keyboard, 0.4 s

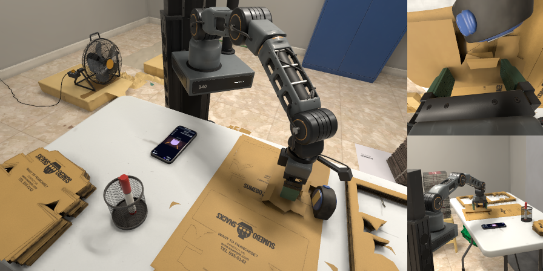R 272 480 376, 7 100 -1, -41 2 -91, 94. Camera 514, 4 66 75, 100 -7 0

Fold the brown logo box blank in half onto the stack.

> a1 f13 w1
